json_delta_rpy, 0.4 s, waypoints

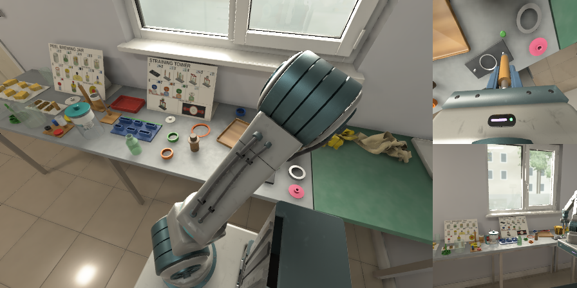R -142 -422 147, 0 1 -100, -91 41 0, 21. Base. Head -72 49. Camera -52 75 734, 21 -63 -75, -95 -32 0

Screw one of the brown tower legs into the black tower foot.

{"arm": {"position": {"x": 4.0, "y": -3.9, "z": -21.1}, "rotation": {"roll": -0.4, "pitch": 0.5, "yaw": -0.1}, "grip": 0.00}, "base": {"forward": -0.1, "left": 0.0, "turn_left": 0.0}}
